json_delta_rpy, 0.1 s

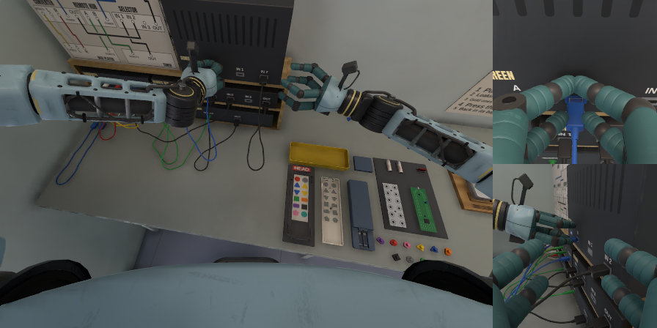R 543 -106 1082, 44 90 5, 90 -44 0, 49, tips 19 -33 131, 19 33 131, -19 33 131, -19 -33 131. L 626 102 1053, 94 -14 -32, -15 -99 0, 0, tips 19 4 129, 19 -5 130, -19 -13 131, -19 14 131. Base. Head 0 60. Camera 118 0 1414, 49 0 -87, 0 -100 0

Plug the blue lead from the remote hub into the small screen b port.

{}
